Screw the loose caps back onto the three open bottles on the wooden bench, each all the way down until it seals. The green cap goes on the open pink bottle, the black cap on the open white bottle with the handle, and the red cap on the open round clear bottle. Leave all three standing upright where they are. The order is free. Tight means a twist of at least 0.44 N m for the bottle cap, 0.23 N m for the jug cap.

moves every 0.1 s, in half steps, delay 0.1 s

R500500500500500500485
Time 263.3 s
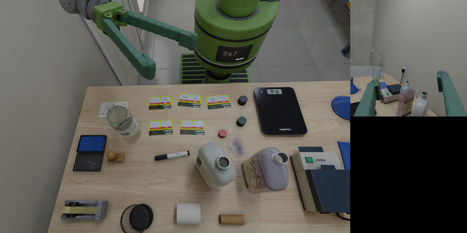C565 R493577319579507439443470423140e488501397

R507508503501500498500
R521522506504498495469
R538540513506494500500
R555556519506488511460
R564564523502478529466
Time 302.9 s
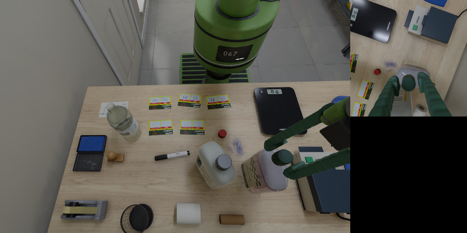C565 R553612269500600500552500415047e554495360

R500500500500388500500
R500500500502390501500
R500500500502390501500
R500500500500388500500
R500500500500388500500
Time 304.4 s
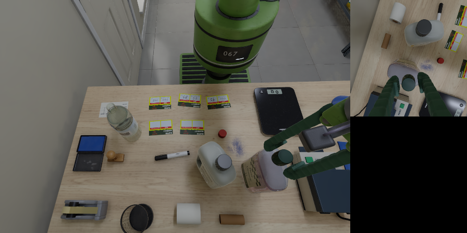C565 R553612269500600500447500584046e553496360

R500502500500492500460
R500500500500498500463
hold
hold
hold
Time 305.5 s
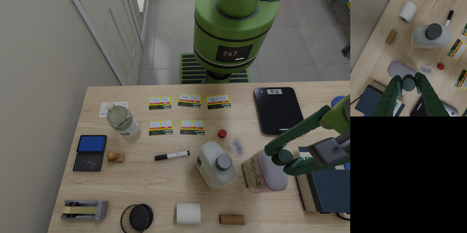C565 R553612269500600500441500580032e553496359

R500512500500566500500
R500512500500590500500
R500512500502606501500
R500512500502612501500
R500512500500612500500
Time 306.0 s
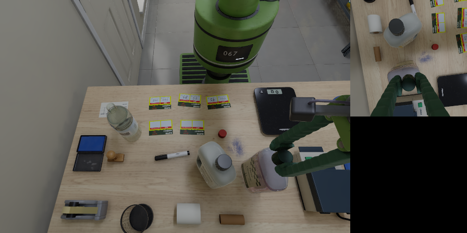C565 R553612269500600500512500599032e553496359

R500512500500612500500
R500512500502612501500
R500512500501614498500
R500512500501614498500
R500512500502612501500
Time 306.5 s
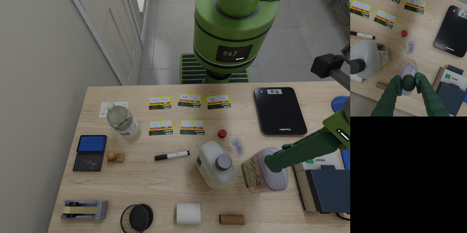C565 R553612269500600499593500538032e554496360

R500512500502612501500
R500512500501614498500
R500512500501614498500
R500512500501612498500
R502512501500612500500
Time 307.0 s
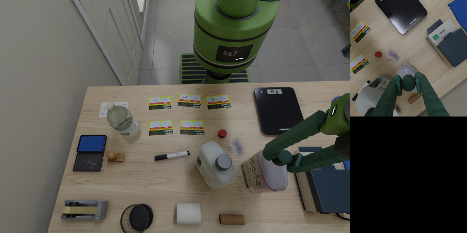C565 R553612269500600500578500437032e554496359

R500512500501614498500
R500512500501614498500
R500512500500612500500
R502512501500612500500
R500512500500612500500
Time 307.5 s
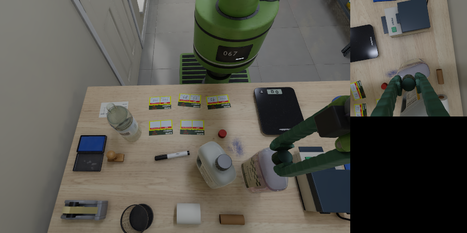C565 R553613269500600500483500401032e554496359

R500512500500614500500
R500512500500614500500
R500510500500608500500
R500508500500584500500
R500504500500556500515
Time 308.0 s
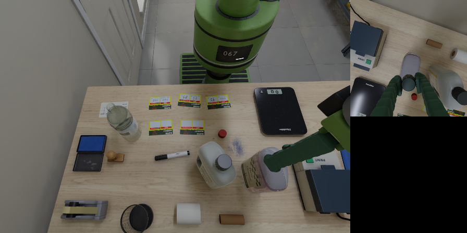C565 R553613269500600500407500463032e553496359

R500504500500530500500
hold
hold
R500500500
hold
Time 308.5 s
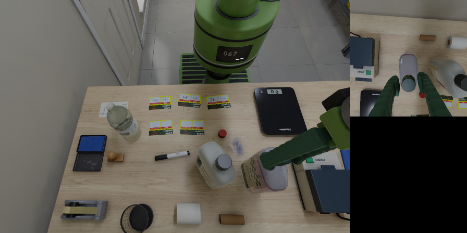C565 R553613269501600500402501482047e553496359

R500496500500496500500
R500482500500472500500
R500464500500442500500
R500460500500416500500
R500470500500400500466
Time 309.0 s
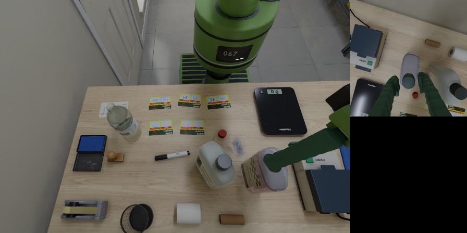C565 R553608269500600500412500452047e553495360

R500484500500394500500
R500494500500394500500
R500500500500398500500
R500502500500408500500
R500502500500428500500
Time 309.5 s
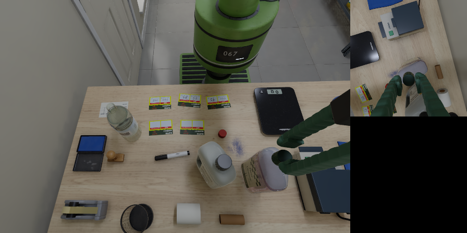C565 R553605269500600500491500400029e553494362

R500500500500452500485
R500500500500476500500
R500502500500492500500
R500508500
R500514500
